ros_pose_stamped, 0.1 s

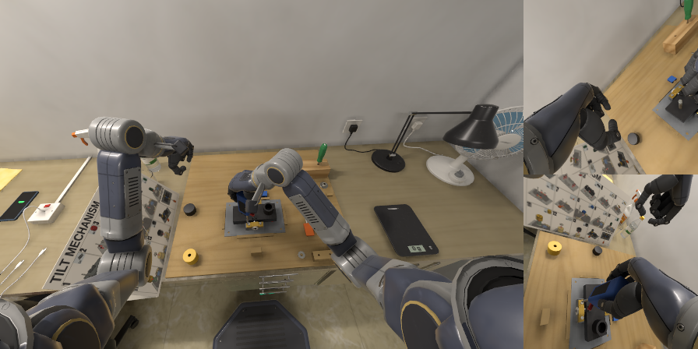R 436 28 243, 2 -1 -100, 52 85 0, 35, tips 19 21 125, 21 72 125, 4 71 125, -14 70 121, -28 68 109. L 526 200 324, 0 0 -100, -96 28 0, 11, tips 18 -29 107, 17 -65 108, 7 -44 74, -10 -40 66, -22 -39 59. Base. Head -4 50. Camera 111 -5 760, 64 -5 -77, -7 -100 0
right_pose: {position: {x: 0.4362, y: 0.0281, z: 0.2434}, orientation: {x: 0.271, y: 0.963, z: -0.003, w: 0.009}}
right_gripper: {position: 0.0354}
right_thumb: {thumb_x: 0.0190, thumb_y: 0.0211, thumb_z: 0.1246}
right_index: {index_x: 0.0207, index_y: 0.0721, index_z: 0.1253}
right_middle: {middle_x: 0.0036, middle_y: 0.0709, middle_z: 0.1254}
right_ring: {ring_x: -0.0136, ring_y: 0.0696, ring_z: 0.1214}
right_little: {little_x: -0.0277, little_y: 0.0680, little_z: 0.1089}
left_pose: {position: {x: 0.5256, y: 0.2004, z: 0.3243}, orientation: {x: 0.602, y: -0.799, z: 0.002, w: 0.001}}
left_gripper: {position: 0.0106}
left_thumb: {thumb_x: 0.0177, thumb_y: -0.0289, thumb_z: 0.1066}
left_index: {index_x: 0.0175, index_y: -0.0653, index_z: 0.1076}
left_middle: {middle_x: 0.0066, middle_y: -0.0437, middle_z: 0.0737}
left_ring: {ring_x: -0.0096, ring_y: -0.0401, ring_z: 0.0659}
left_little: {little_x: -0.0216, little_y: -0.0392, little_z: 0.0595}
base: {forward: 0.0000, left: 0.0000, turn_left: 0.000}
head: {pan: -0.074, tilt: 0.871}

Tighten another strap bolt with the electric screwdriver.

right_pose: {position: {x: 0.4365, y: 0.0275, z: 0.2419}, orientation: {x: 0.262, y: 0.965, z: -0.006, w: 0.018}}
right_gripper: {position: 0.0199}
right_thumb: {thumb_x: 0.0163, thumb_y: 0.0579, thumb_z: 0.1114}
right_index: {index_x: 0.0202, index_y: 0.0508, index_z: 0.1193}
right_middle: {middle_x: 0.0037, middle_y: 0.0577, middle_z: 0.1208}
right_ring: {ring_x: -0.0129, ring_y: 0.0645, ring_z: 0.1202}
right_little: {little_x: -0.0276, little_y: 0.0679, little_z: 0.1089}
left_pose: {position: {x: 0.5250, y: 0.2005, z: 0.3246}, orientation: {x: 0.602, y: -0.799, z: 0.002, w: 0.001}}
left_gripper: {position: 0.0105}
left_thumb: {thumb_x: 0.0176, thumb_y: -0.0290, thumb_z: 0.1066}
left_index: {index_x: 0.0174, index_y: -0.0652, index_z: 0.1075}
left_middle: {middle_x: 0.0066, middle_y: -0.0438, middle_z: 0.0739}
left_ring: {ring_x: -0.0096, ring_y: -0.0401, ring_z: 0.0654}
left_little: {little_x: -0.0214, little_y: -0.0392, little_z: 0.0595}
base: {forward: -0.0001, left: -0.0001, turn_left: -0.001}
